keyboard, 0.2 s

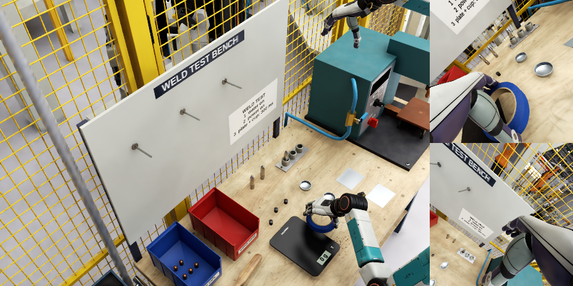R 342 737 1149, 0 100 0, -73 0 69, 93, tips 15 -10 122, 21 103 119, 4 105 123, -13 105 119, -28 101 98. L 314 1369 905, 0 100 0, 73 0 -68, 93, tips 16 12 121, 22 -107 117, 4 -107 122, -12 -106 119, -28 -99 100. Camera 2334, -5 72 70, 100 7 0

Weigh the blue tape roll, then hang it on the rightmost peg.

L> a20 r2 s17 x4 thumb -1 0 -1 ring 1 1 0
